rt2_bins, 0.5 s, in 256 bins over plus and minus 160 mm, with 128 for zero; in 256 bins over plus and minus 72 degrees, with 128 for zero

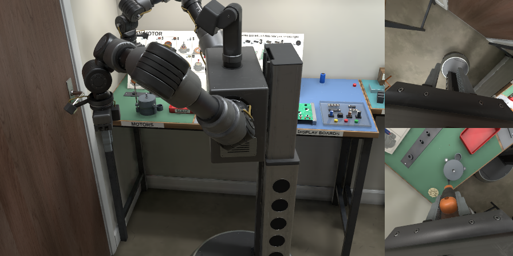R 449 -441 223, 0 0 -100, -79 61 0, 31. L 428 280 303, 0 0 -100, 13 -99 0, 39. Base. Camera 165 1321 962, 2 -86 -51, -100 1 -4

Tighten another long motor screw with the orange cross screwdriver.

0 127 128 128 128 127 29 205 128 128 128 128 128 128 164 128 128 128
